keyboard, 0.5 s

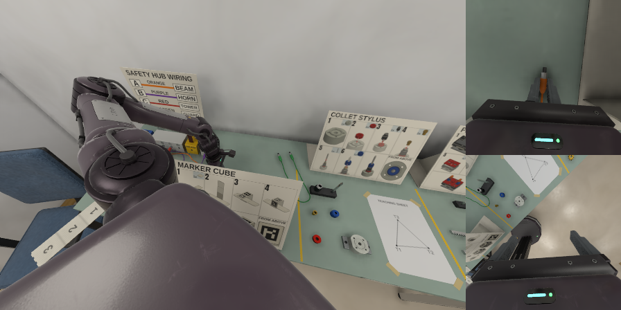R 525 228 -63, 0 100 0, 66 0 -75, 110. L -53 665 409, 23 97 -7, -27 -1 -96, 13. Base. Head 49 52. Camera 685, 0 79 62, 100 0 0

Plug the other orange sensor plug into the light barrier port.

L> a17 r40 w5 q9 x13
